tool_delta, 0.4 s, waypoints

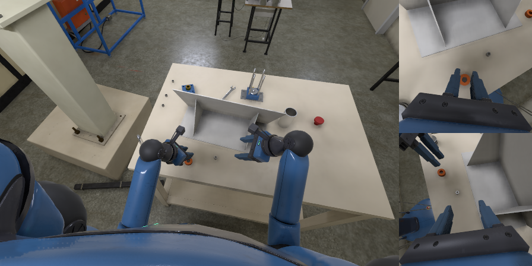R 162 622 329, -49 80 36, 36 -19 91, 60. L -51 685 342, 42 82 39, 68 0 -74, 26. Base. Head 11 57. Camera 763, 0 84 54, 100 0 0

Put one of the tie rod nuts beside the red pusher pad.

R527469622535501488500 L497505503498501501500
